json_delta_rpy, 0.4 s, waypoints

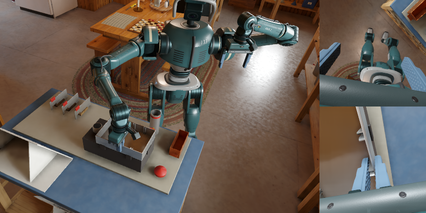R 548 -379 146, -1 0 -100, 86 -50 -1, 10. L 317 148 418, 0 0 -100, 0 -100 0, 110. Base. Camera 1257 -388 1000, -74 17 -65, 14 99 9

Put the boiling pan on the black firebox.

{"right": {"position": {"x": -1.5, "y": 0.9, "z": -4.8}, "rotation": {"roll": 0.3, "pitch": 0.6, "yaw": 0.0}, "grip": 0.00}, "left": {"position": {"x": -0.4, "y": 0.4, "z": 0.0}}, "base": {"forward": -0.1, "left": 0.1, "turn_left": 0.0}}
